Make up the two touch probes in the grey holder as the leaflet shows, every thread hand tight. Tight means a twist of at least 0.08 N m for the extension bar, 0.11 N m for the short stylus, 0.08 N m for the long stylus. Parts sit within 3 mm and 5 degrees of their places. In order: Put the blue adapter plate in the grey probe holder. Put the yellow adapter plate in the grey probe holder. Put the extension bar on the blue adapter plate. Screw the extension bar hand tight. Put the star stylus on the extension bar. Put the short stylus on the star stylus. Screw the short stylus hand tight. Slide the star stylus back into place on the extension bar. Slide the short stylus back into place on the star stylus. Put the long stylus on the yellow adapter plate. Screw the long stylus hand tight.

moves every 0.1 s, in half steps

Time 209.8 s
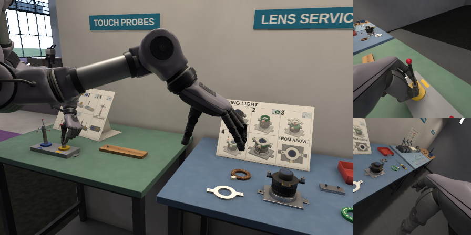C516 R520550375506600505599495490096t515488623i526605624m505606625r484606622l460602603e414522365 L361616529471591471416491554006t515468625i522437625m505455562r488457555l472459550e308519521

L488500502500380500500m500500501r500501501l500500501
L488500502500384500500t500503500i500499500m500501506r500501505l500501504
L488500500500394502500t500497500i500501500m500501512r500503511l501503509
L492498498500420500500t500494500i499504500
L496498496500446498500r500501505
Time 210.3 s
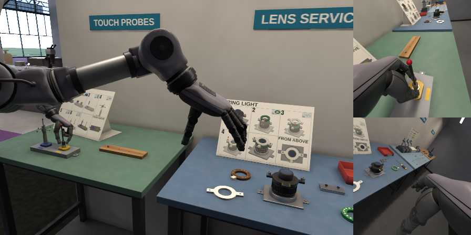C516 R520550375506600505599495490096t515488623i526605624m505606625r484606622l460602603e414522365 L360616529505591458407488465007t515469625i522436625m505457573r489460565l473462558e287510513

L500500498500472498500t500494500i499505500
Lt500499500i499505500
Lt501497499i500503499
L500500500t501490497i499507497m500500498r500500498l500500498
Lt502484494i499511495m500500497r500500497
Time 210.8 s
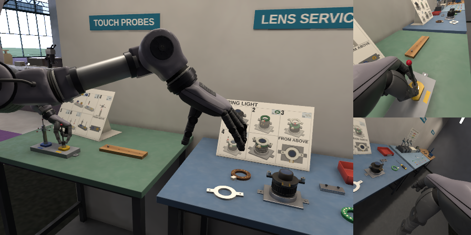C516 R520550375506600505599495490096t515488623i526605624m505606625r484606622l460602603e414522365 L360616529510591459412489454003t515467625i522440626m505456574r489460566l473462559e286511509

Li499512495m500500497r500500497l500500497
L502500502500506500500t503485495i499513495m500500497r500500497
L504500502500520500500m500500497r500500497l500500498
L506500504500542500500t503486496m500500497r500500497l500500498
L510500502500566500500m500500497r500500497l500500498
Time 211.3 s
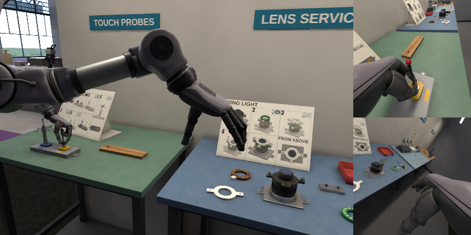C516 R520551375506600505599495490096t515488623i526605624m505606625r484606622l460602603e414522365 L360616529506591458408489463001t514465624i522440625m505456569r489460561l473462556e288511513

L512498500500584500500
L512498498500594500500m500500497r500499498l500499498
L510500496500594500500
L510500494498594500500t502485495m500500497r500499498l500499498
L510500494498598502500
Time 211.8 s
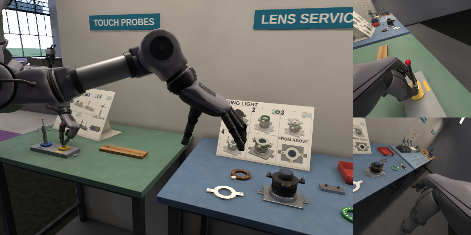C516 R520551375506600505599495490096t515488623i526605624m505606625r484606622l460602603e414522365 L361616529473591468411489544001t514465624i522441625m505456564r488459557l473461552e305518520

L508500492500598502500
L506500490500594502500m500499499r500498499l500499499
L504500490500594502500
L504498490498580502500
L502498492498556502500
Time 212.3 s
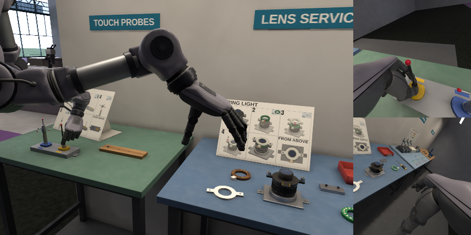C516 R520550375506600505599495490096t515488623i526605624m505606625r484606622l460602603e414522365 L362616528459591496466489593002t514465624i522441625m505455563r488457555l472460551e325527512

L500500496500526502500t501492498i499506498
L500500500500492502500t501500500i500501500
L500500504500454500500t500501500i500499500
L498500508500422500500
L496500510500400500500t500500499i500499500
